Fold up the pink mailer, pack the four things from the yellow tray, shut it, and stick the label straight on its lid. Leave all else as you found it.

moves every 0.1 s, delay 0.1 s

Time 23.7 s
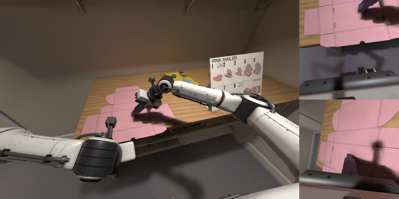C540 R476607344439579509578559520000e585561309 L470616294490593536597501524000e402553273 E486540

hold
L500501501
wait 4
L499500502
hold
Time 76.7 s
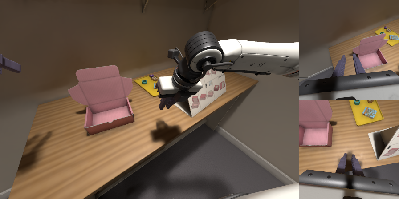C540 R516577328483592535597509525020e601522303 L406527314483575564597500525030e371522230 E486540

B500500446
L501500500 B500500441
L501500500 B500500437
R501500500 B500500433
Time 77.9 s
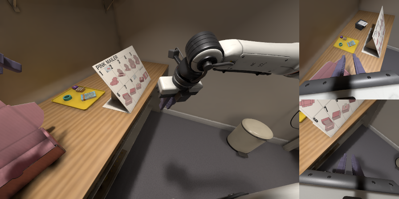C540 R516577328483592535597509525020e603522301 L406527314483575564597500525030e371522233 E486540

B500500418
B500500419
B500500420
B500500421
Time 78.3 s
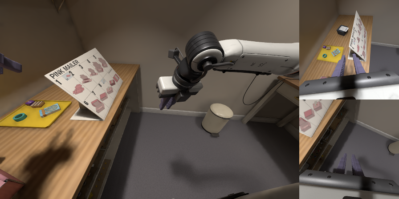C540 R516577328483592535597509525020e603522301 L406527314483575564597501525030e371522233 E486540

B500500424
B500500427
B500500430
B500500433
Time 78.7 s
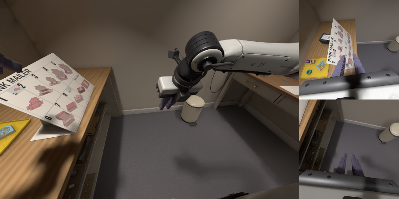C540 R516577328483592535597509525020e603522301 L406527314483575564597501525030e371522233 E486540

B500500437
B500500442
B500500447
B500500451
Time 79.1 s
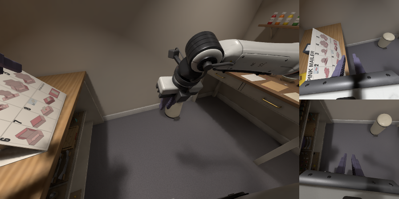C540 R516577328483592535597509525020e601522303 L406527314483575564597501525030e371522230 E486540

B500500456
R499500500 L499500499 B500500462
B500500469
B500500475
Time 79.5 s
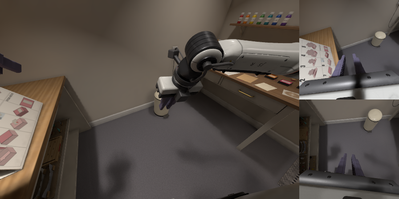C540 R516577328483592535597509525020e602522302 L406527314483575564597501525030e371522232 E486540

B500500480
B500500486
R499500500 L499500499e499497496 B500500493
B503500501
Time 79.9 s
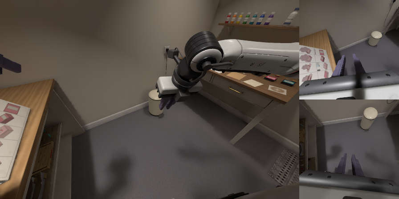C540 R516577328483592535597509525020e602522302 L406528314483575564597501525030e371522231 E486540

B510500511
B520500521
B531501532
B541501541
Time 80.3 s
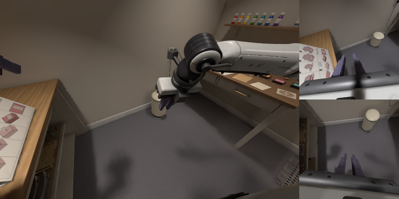C540 R516578328483592535597509525020e604522298 L406528314483574565597501525030e372522231 E486540

R498500501 L499501501 B549502549
L499501500 B556503556
B560504562
B563504565
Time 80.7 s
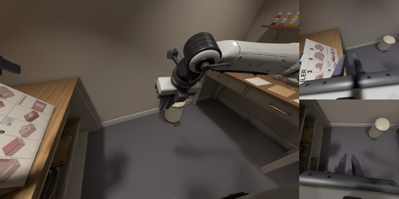C540 R516578328483592535597509525020e602522302 L406528313483574565597501525030e371522231 E486540

B564504566
B564504565
B561503563
B557503558
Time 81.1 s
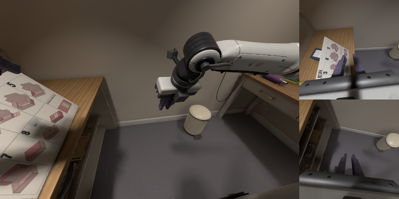C540 R516578328483592534597509525020e602522302 L406528313483575564597500525030e371522231 E486540

B551503552
B544502545
B535501536
R501500499 L501499499 B525501526
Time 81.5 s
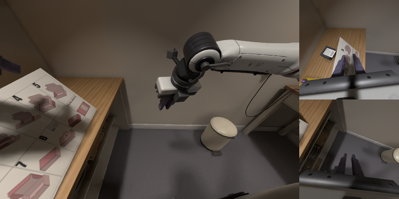C540 R516578328483592534597509525020e602522302 L406528313483575564597500525030e371522230 E486540

B514500515
R501499499 L501499500 B505500507
R502499499 B500500512
B499500527
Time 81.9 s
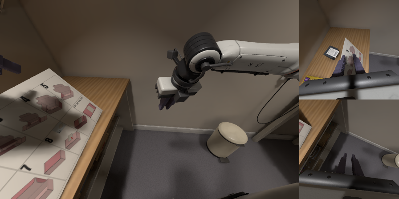C540 R516578328483592535597509524020e602522302 L406528314483575564597501525030e371522231 E486540

R498500500 L498500499 B500500543
B500500555
R499500500 L499500499 B501500563
B501500565
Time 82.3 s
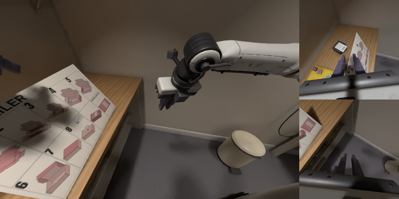C540 R516578328483592535597509525020e602522302 L406528313483575565597501525030e371522231 E486540

B500500563
B500500556
B500500545
L501500501 B500500530
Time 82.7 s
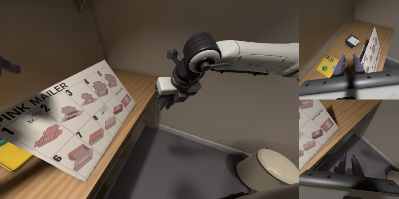C540 R516578328483592535597509525020e602522302 L406528313483574565597500525030e371522231 E486540

R501500500 B500500514
L502500501
R501500500
hold
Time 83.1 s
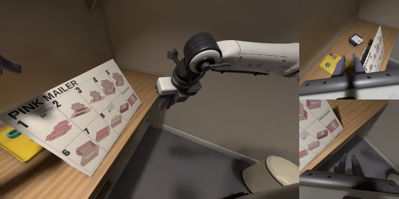C540 R516578328483592535597509524020e602522302 L406528314483575565597500525030e371522231 E486540

hold
hold
E511499
E536498
E568497
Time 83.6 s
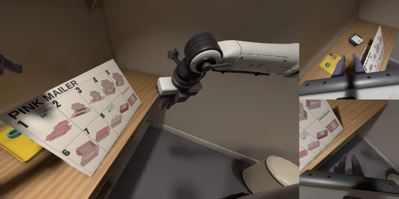C540 R518578327484592535597509522020e604522299 L408528316485575565598501522030e371522235 E487540

E599497
E624496
E640496
E645495
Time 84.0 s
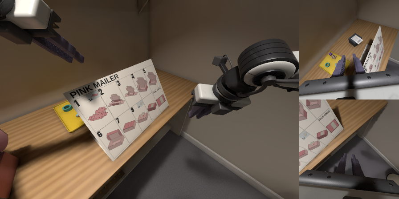C539 R566578305503592539595509471020e625522238 L464528350519575564596501471030e391523298 E517539

E638495
E620496
E592497
E557498
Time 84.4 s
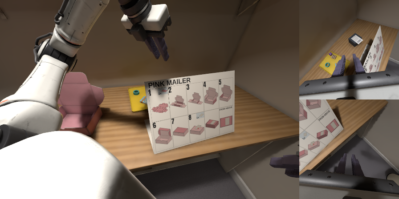C538 R596578259523592531566509425020e612523171 L534528351550575544566501425030e445523345 E549538

hold
hold
hold
hold
